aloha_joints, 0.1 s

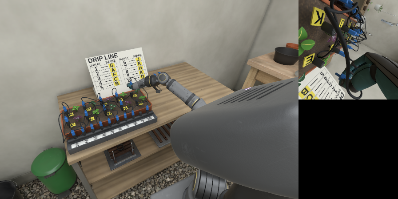R joints 45 74 99 64 -34 44 -122, 689 77 1018, 90 22 -37, -24 97 0, 7, tips 13 28 104, 17 48 106, 3 48 106. Torso joints 416. Base. Camera -78 302 1544, 71 -32 -63, -41 -91 0
[0.778, 1.287, 1.721, 1.125, -0.598, 0.763, -2.121, 0.09, 0.013, 0.028, 0.104, 0.017, 0.048, 0.106, 0.003, 0.048, 0.106, 0.416, 0.000, 0.000, 0.000]

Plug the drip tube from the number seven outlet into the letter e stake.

[0.781, 1.297, 1.717, 1.132, -0.600, 0.756, -2.128, 0.00, 0.015, 0.045, 0.098, 0.017, 0.035, 0.101, 0.004, 0.042, 0.103, 0.416, 0.000, 0.000, 0.000]
